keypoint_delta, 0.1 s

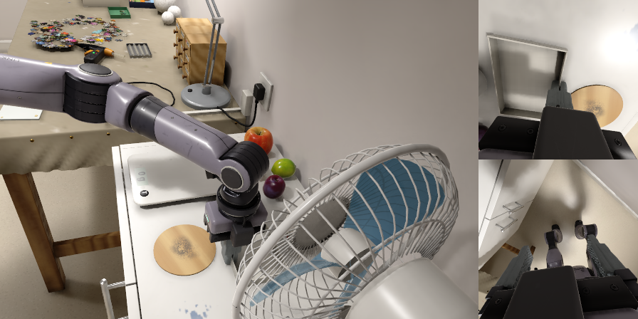R -267 337 130, 0 100 0, -44 0 -90, 94. L 43 536 404, 0 100 0, -95 0 -32, 1. Camera 1351, 7 61 79, 99 -11 0

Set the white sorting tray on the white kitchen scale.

R500500500 L500495500504500501496500499
